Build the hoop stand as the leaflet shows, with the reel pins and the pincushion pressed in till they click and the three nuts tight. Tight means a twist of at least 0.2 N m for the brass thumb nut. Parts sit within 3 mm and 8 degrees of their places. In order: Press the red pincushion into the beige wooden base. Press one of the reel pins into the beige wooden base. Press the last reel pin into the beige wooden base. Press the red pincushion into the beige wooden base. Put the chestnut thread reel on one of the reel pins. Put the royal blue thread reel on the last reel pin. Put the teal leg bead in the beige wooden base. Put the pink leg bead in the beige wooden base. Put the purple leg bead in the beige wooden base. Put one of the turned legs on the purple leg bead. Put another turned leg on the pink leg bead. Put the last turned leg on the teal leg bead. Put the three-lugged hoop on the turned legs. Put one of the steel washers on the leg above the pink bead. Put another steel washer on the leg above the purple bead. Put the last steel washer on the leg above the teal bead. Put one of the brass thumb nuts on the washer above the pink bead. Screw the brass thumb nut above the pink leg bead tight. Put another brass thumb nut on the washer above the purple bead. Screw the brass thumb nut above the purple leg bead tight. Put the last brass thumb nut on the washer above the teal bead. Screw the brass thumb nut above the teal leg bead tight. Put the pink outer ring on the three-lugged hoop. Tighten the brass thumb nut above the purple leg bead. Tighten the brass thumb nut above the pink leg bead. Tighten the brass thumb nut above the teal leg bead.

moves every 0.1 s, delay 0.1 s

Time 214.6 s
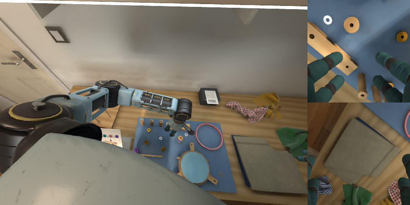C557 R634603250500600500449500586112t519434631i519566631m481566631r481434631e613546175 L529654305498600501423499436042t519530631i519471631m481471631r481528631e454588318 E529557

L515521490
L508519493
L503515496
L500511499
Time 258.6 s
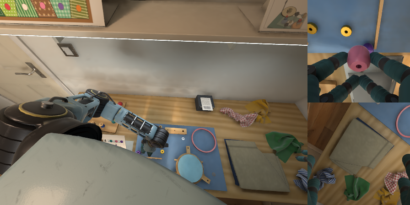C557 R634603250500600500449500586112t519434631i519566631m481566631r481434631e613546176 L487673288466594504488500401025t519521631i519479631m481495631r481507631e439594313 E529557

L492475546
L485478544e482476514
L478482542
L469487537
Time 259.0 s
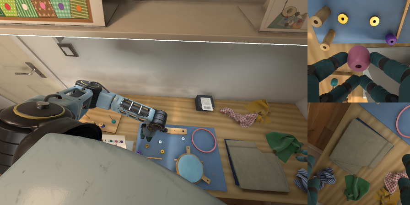C557 R634603250500600500449500586112t519434631i519566631m481566631r481434631e614546175 L485664305466594504488500401025t519521631i519479631m481495631r481507631e434586318 E529557

L462490533
L457492529
L454492527
L453493526
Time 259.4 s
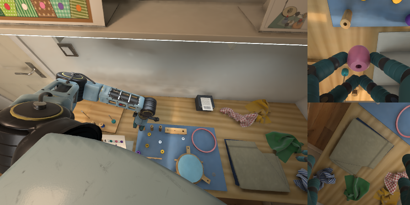C557 R635603250500600500449500586112t519434631i519566631m481566631r481434631e614546175 L473660318466594504488500401025t519521631i519479631m481495631r481507631e422578319 E529557

L452493526
L451493527
L451492527
L450492525
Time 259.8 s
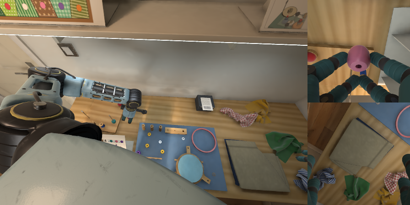C557 R635603250500600500449500586112t519434631i519566631m481566631r481434631e614546175 L457658328466594504488500401025t519521631i519479631m481495631r481507631e409569315 E529557

L450493523
L449494519
L448496516
L447497511500501501500
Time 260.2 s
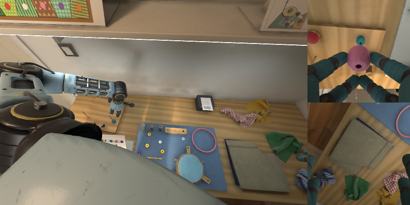C557 R635603250500600500449500586112t519434631i519566631m481566631r481434631e614546175 L439655337466594504488500401025t519520631i519479631m481495631r481507631e400560310 E529557

L446497509
L446498506
L446498506501501500500
L445498506501502500500
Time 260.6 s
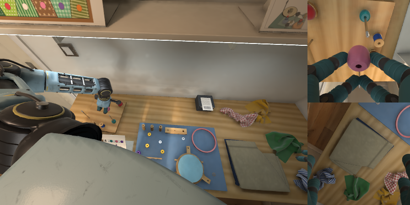C557 R635603250500600500449500586112t519434631i519566631m481566631r481434631e614546175 L420654341466594504487499401025t519520631i519479631m481495631r481507631e394552303 E529557

L445498506
L444499505
L444500505500501500500
L445500505
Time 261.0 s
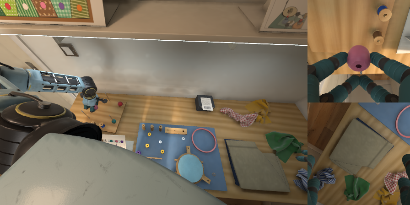C557 R635603250500600500449500586112t519434631i519566631m481566631r481434631e614546176 L400654344466594505485500401025t519520631i519479631m481495631r481507631e390546298 E529557

L447499505500502501500e495495492
L452501503
L458504501
L468508500
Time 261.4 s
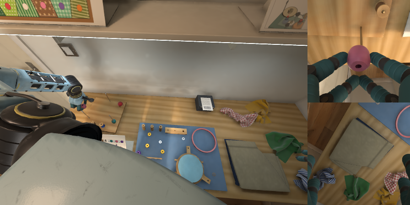C557 R635603250500600500449500586112t519434631i519566631m481566631r481434631e614546176 L381655346466594505483500401025t519520631i519479631m481495631r481507631e389544295 E529557

L479510500
R500500499 L488511500
L494510499
L498508499
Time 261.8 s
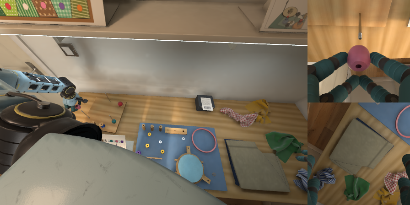C557 R635603250500600500449500586112t519434631i519566631m481566631r481434631e614546176 L372658346465594505483499401025t519520631i519479631m481495631r481507631e389546297 E529557

L499505498
hold
hold
hold
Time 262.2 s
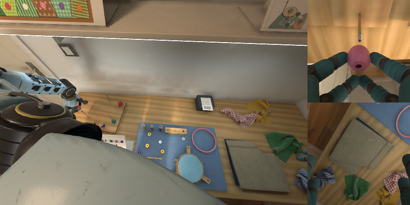C557 R635603250500600500449500586112t519434631i519566631m481566631r481434631e614546176 L371661346465594506483500401025t519520631i519479631m481495631r481507631e390547298 E529557

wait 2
L501499499
L502499498
hold
L500500498500500499500
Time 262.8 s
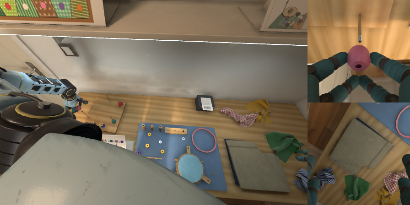C557 R635603250500600500449500586112t519434631i519566631m481566631r481434631e614546176 L372660346465594506483500401025t519520631i519479631m481495631r481507631e390547298 E529557

hold
hold
L500499499
L501500499
L502503499500500501500
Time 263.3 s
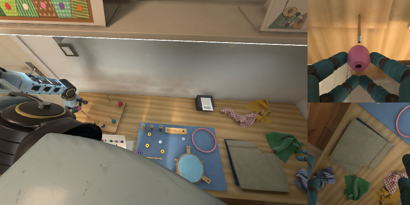C557 R635603250500600500449500586112t519434631i519566631m481566631r481434631e614546176 L372661346466594506483500401025t519520631i519479631m481495631r481507631e390547298 E529557

L502506499
L501507499500500501500
L500507499
L501506498
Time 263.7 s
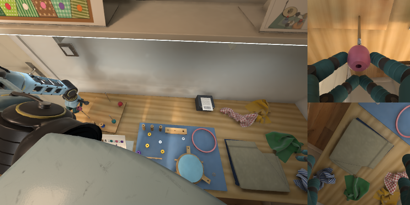C557 R635603250500600500449500586112t519434631i519566631m481566631r481434631e614546176 L372662346465594505483499401025t519520631i519479631m481495631r481507631e390549299 E529557

L500504498
hold
hold
L500500499
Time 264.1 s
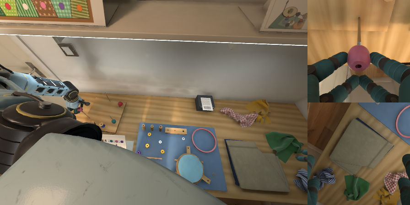C557 R635603250500600500449500586112t519434631i519566631m481566631r481434631e614546176 L372664346465593505483499401025t519520631i519479631m481495631r481507631e391550299 E529557

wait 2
L499500499
L498501499
L498502499
L499504499
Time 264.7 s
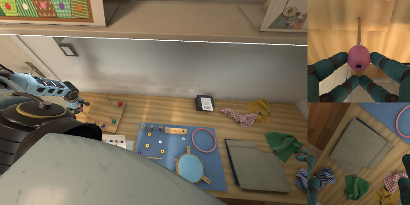C557 R635603250500600500449500586112t519434631i519566631m481566631r481434631e614546176 L372665346465593505483499401025t519520631i519479631m481495631r481507631e391550299 E529557

L500505499
L500506499
L499507499t500497500i500506498
L499507499
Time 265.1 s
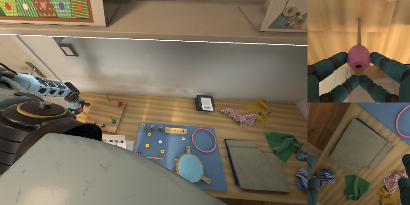C557 R635603250500600500449500586112t519434631i519566631m481566631r481434631e614546176 L372667346465593505483499401025t519520631i519479631m481495631r481507631e392551300 E529557

L500505499
hold
hold
hold
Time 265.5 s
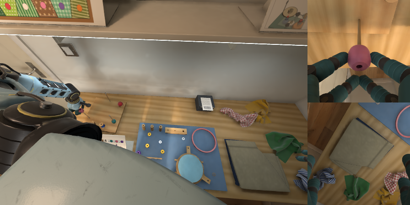C557 R635603250500600500449500586112t519434631i519566631m481566631r481434631e614546176 L372669346465593505483499401025t519521631i519480631m481495631r481507631e392553301 E529557

L500503499
L500507499
L500511500
L499514500
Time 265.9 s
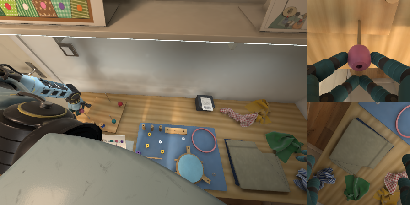C557 R635603250500600500449500586112t519434631i519566631m481566631r481434631e614546176 L372670346465593505483499401025t519521631i519480631m481495631r481507631e393554302 E529557

L499518499
L499520499
L500521499
L500522499
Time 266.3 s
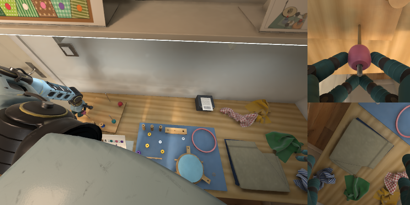C557 R635603250500600500449500586112t519434631i519566631m481566631r481434631e614546176 L372677346465594505483499401025t519521631i519480631m481495631r481507631e395559304 E529557

L500522499
L501521499
L500517499
L500514499
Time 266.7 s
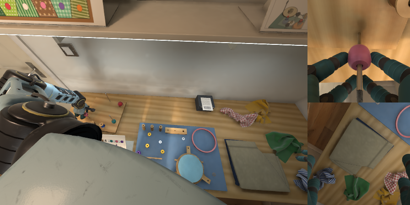C557 R635603250500600500449500586112t519434631i519566631m481566631r481434631e614546176 L372685346465594505483499401025t519521631i519480631m481495631r481507631e399566306 E529557

L500508499
Lt500496498i500504499
hold
hold
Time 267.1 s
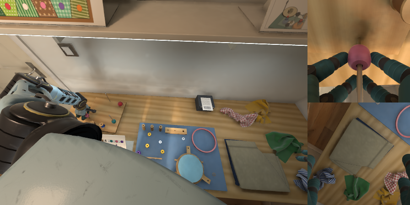C557 R635603250500600500449500586112t519434631i519566631m481566631r481434631e614546176 L372688346465593505483499401025t519521631i519480631m481495631r481507631e401569306 E529557

L500500499
Lt500498500i500504499m500505498r500495498
Lt500499500i500501500m500502499r500498499
Lt500501500i500499500m500499500r500501500
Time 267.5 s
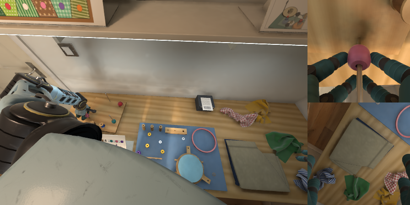C557 R635603250500600500449500586112t519434631i519566631m481566631r481434631e614546176 L372688346465593505483499401025t519521631i519480631m481495631r481507631e401570307 E529557

Lt500503500i500497500m500497500r500503500
Lt500505500i500495500m500495500r500505500
Lt500511500i500489500m500479500r500520500
Lt500506500i500493500
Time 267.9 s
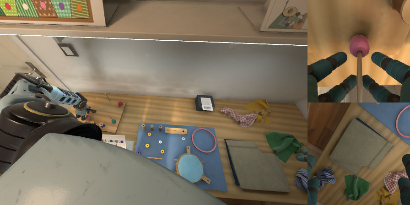C557 R635603250500600500449500586112t519434631i519566631m481566631r481434631e614546176 L372688346465593505483499401033t519525631i519476631m481490632r481511632e401570307 E529557

Lt500501500i500498500m500485499
Lr500506499
hold
hold
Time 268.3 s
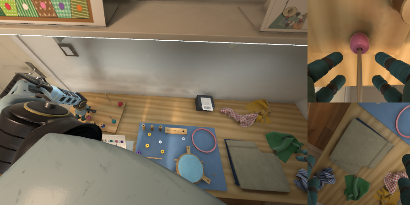C557 R635603250500600500449500586112t519434631i519566631m481566631r481434631e614546176 L372688346465593505483499401041t519529631i519472631m481473631r481528631e401569307 E529557

hold
L501497499
L503494499
L506488499
L510483498
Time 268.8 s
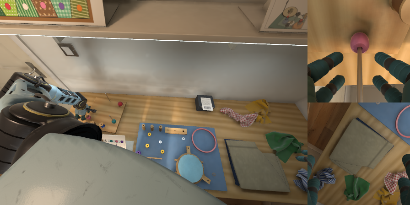C557 R635603250500600500449500586112t519434631i519566631m481566631r481434631e614546176 L373686346465593506483499401040t519528631i519472631m481472631r481528631e400569306 E529557

L516477496
L522473496
L528471495
L532471495500500500500
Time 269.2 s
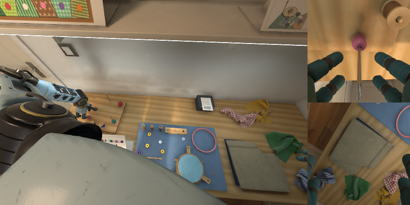C557 R635603250500600500449500586112t519434631i519566631m481566631r481434631e614546176 L379678345465593506483500401040t519528631i519472631m481472631r481528631e396561305 E529557

L537473494
L542474494
L546476494
L549478495
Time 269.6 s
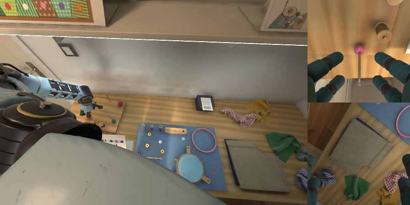C557 R635603250500600500449500586112t519434631i519566631m481566631r481434631e614546176 L393668343464593506483500401040t519528631i519472631m481472631r481528631e393554302 E529557

L551483492
L553487490
L555491489
L557494489
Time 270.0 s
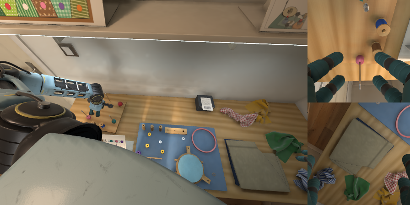C557 R635603250500600500449500586112t519434631i519566631m481566631r481434631e614546176 L411662340464593506483500401040t519528631i519472631m481472631r481528631e393553303 E529557

L558497488e516517517
L560499487e520519520
L559500484
L558501481500501500500
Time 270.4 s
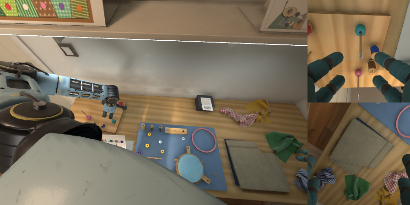C557 R635603250500600500449500586112t519434631i519566631m481566631r481434631e614546176 L432661336465593506483500401040t519528631i519472631m481472631r481528631e398559308 E529557

L556503478500501501500
L554505476500501501500
L552508474500502501500
L552510472501503501500e540528515
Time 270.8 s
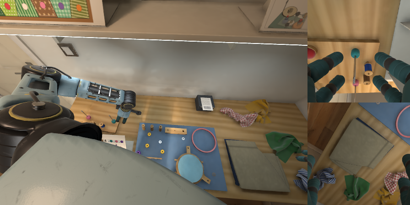C557 R635603250500600500449500586112t519434631i519566631m481566631r481434631e614546176 L453662328463593506482500402040t519528631i519472631m481472631r481528631e408568315 E529557

L553510470501503502500
L553508470501503502500
L551509468500503502500
L548511467500503502500
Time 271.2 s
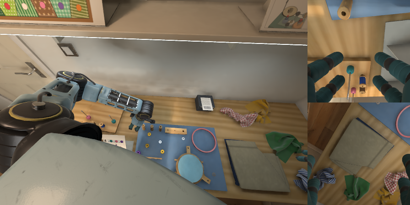C557 R635603250500600500449500586112t519434631i519566631m481566631r481434631e614546175 L472666318461592509478500402040t519528631i519472631m481472631r481528631e423578319 E529557

L540514465500503502500
L531515463m500499500
L519515459500502501500e528519489
L508515455i500499500e520517488
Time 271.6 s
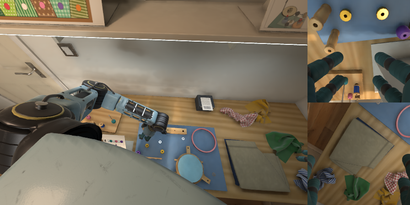C557 R634603250500600500449500586112t519434631i519566631m481566631r481434631e613546175 L485671305458590510475499403040t519528631i519472631m481472631r481528631e439589318 E529557

L498515455
L491515458
L487515465500500499500
L484515472
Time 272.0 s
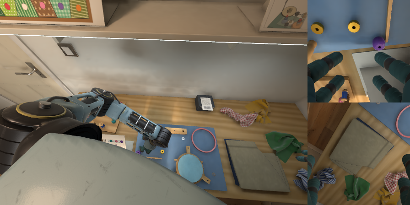C557 R634603250500600500449500586112t519434631i519566631m481566631r481434631e613546176 L485677290458590511474499403041t519528631i519471631m481471631r481528631e444595313 E529557

L483515480
L483516485
L484514491
L485512494
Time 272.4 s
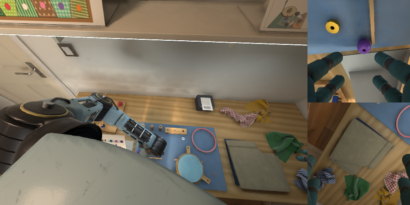C557 R635603250500600500449500586112t519434631i519566631m481566631r481434631e614546176 L480682283458590511474500403041t519528631i519471631m481471631r481528631e442598309 E529557

L488509496
L491506497
L495503499
hold
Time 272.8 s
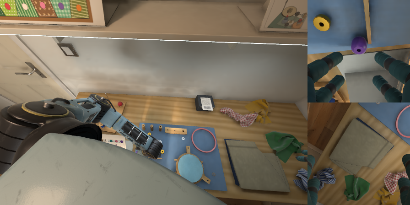C557 R635603250500600500449500586112t519434631i519566631m481566631r481434631e614546176 L476685281458590511474500403041t519528631i519471631m481471631r481528631e440599308 E529557

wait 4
L498500500
hold
hold
hold
L497502500
L496504500
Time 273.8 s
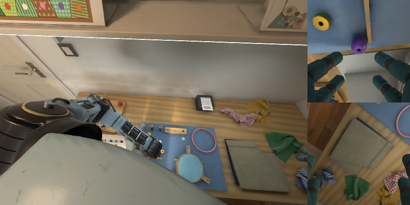C557 R635603250500600500449500586112t519434631i519566631m481566631r481434631e614546176 L476686282459590511474500403041t519528631i519471631m481471631r481528631e440598308 E529557

L495508500
L494511501
L493515501
L493516501i500501500m500501500r500499500e503502498
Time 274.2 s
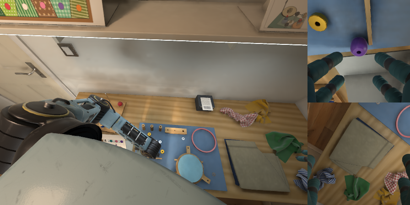C557 R635603250500600500449500586112t519434631i519566631m481566631r481434631e614546176 L474689282458590511474500403041t519528631i519471631m481471631r481528631e439599307 E529557

L492516501t500496499i500506499m500506499r500494499
L492515501t499500500i500501500m500501500r500499500
L492514501t500497499i500505499m500505499r500495499
L493512501t500500501i500499501m500499501r500501501
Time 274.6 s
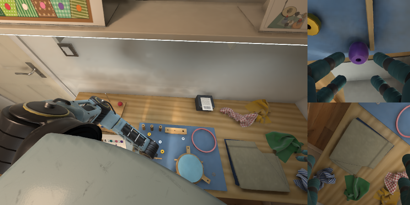C557 R635603250500600500449500586112t519434631i519566631m481566631r481434631e614546176 L472695282458590511474499403037t518527631i519474631m481474631r481526631e440600306 E529557

L495510501
L496507501
Li500499500m500499500r500501500
hold
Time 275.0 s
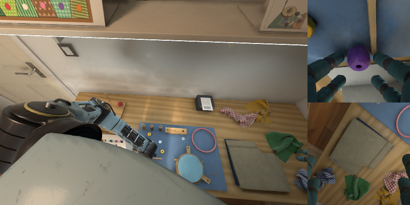C557 R635603250500600500449500586112t519434631i519566631m481566631r481434631e614546176 L470698283458590511474499403037t519526631i519473631m481473631r481526631e440601305 E529557

hold
Lt500494500i500506500m500505500r500494500
Li500505500r500495500
Li500505500m500505500r500495500
Lt500494500i500506500m500505500r500495500
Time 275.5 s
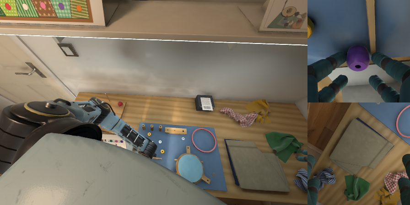C557 R635603250500600500449500586112t519434631i519566631m481566631r481434631e614546176 L470698283459591510474499403030t518524632i519477631m481477631r481522631e440601305 E529557

Lt500494500m500505500r500495500
Lt500496500i500503500m500505500r500495500
Lt500499499i500500499m500505500r500495500
Lm500505500r500495500
